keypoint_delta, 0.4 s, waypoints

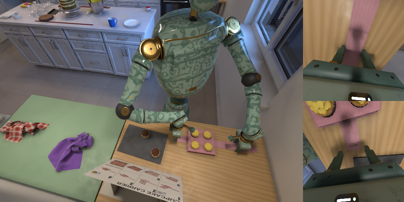R 119 893 416, 0 100 0, -17 0 -99, 66. L 494 928 350, 0 100 0, 17 0 99, 49. Base. Camera 940, -3 79 62, 100 4 0

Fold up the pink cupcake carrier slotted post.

R500534498500499500500499500 L500500500498500490502500510 B500500500
